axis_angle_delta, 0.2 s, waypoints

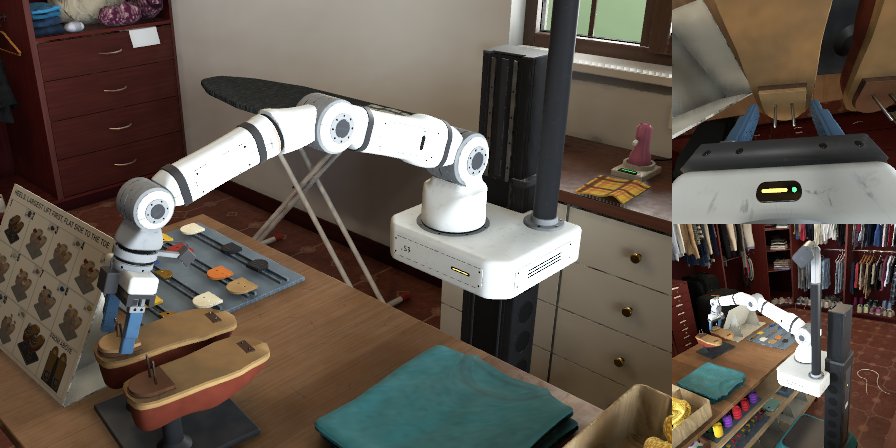R 876 -28 159, 33 -4 -94, 11 99 -1, 71. Base. Camera 1305 980 806, -61 -68 -41, -74 68 -2

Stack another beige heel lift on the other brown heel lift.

position: 0.0 0.0 0.1; gripper: 7.2
